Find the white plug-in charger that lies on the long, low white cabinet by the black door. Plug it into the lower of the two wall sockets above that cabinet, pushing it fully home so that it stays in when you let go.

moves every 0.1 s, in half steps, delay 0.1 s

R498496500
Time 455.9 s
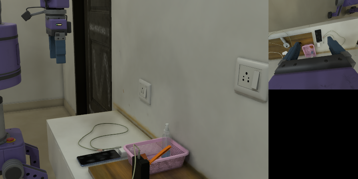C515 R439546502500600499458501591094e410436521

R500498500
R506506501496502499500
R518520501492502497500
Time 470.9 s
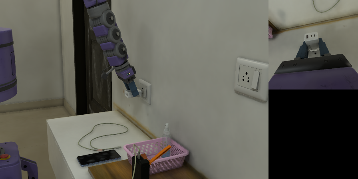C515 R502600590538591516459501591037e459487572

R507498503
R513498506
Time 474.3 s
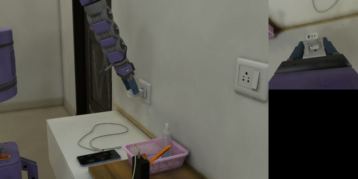C515 R499595588538591517459500591066e453483565

R467476485
R467480485
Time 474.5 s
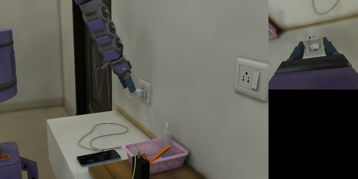C515 R496593587538591517459500591066e449482561

R470484486
R472484488500502500500
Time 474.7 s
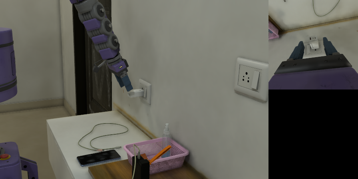C515 R492591585538591517459501591066e444482557

R474484488
R473486482
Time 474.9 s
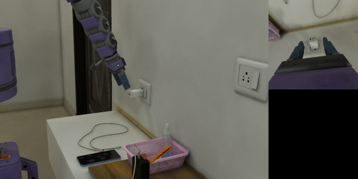C515 R490589585539591517458501591066e443480554

R469488480
R467488479
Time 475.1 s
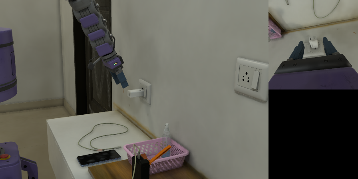C515 R488587584539590516458502591066e442479550

R456484476
R457482480
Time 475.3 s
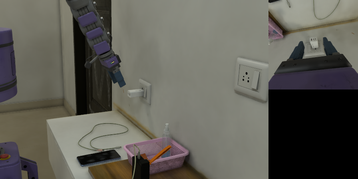C515 R484586582540590516458502591066e440478544

R474488488
hold
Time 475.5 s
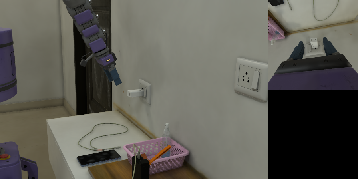C515 R481584581540590517459501591066e439477542

R495502497
R498498498500500500500
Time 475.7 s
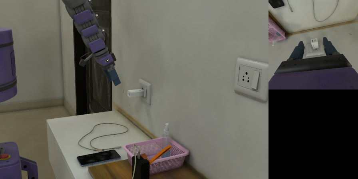C515 R481585580539591517460500592066e439477541

hold
hold
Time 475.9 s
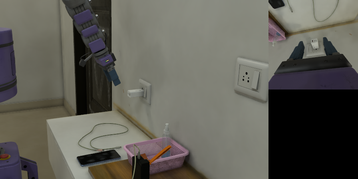C515 R481584580539591517460500592066e439477541

hold
hold
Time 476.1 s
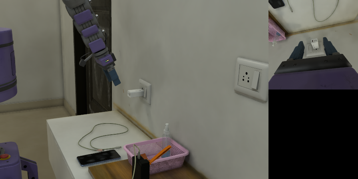C515 R481584580539591517460500592066e439477541

hold
hold
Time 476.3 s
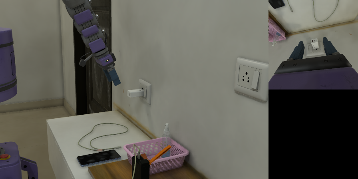C515 R481584580539591517460500592066e439477541

hold
hold
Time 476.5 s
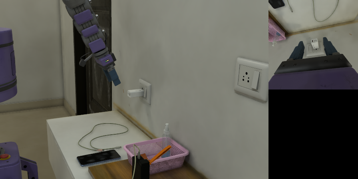C515 R481584580539591517460500592066e439477541

hold
hold
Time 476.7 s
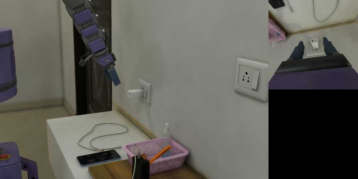C515 R481584580539591517460500592066e439477541

done
